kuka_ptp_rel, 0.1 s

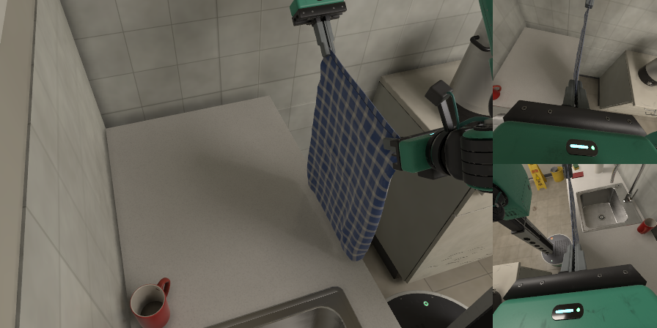R joints 2 133 -24 92 3 91 68, 424 -497 485, -1 77 -64, 100 1 0, 3. L joints 154 -2 -131 107 48 24 92, 432 -212 472, 2 -78 -63, -100 -2 -1, 3. Torso joints 791. Camera 835 175 973, -21 -63 -75, -95 31 1

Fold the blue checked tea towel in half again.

R: PTP_REL {A1 0.05, A2 0.03, A3 -0.02, A4 0.05, A5 0.00, A6 -0.02, A7 0.01}
R: GRIP(0.1)
L: GRIP(4.9)
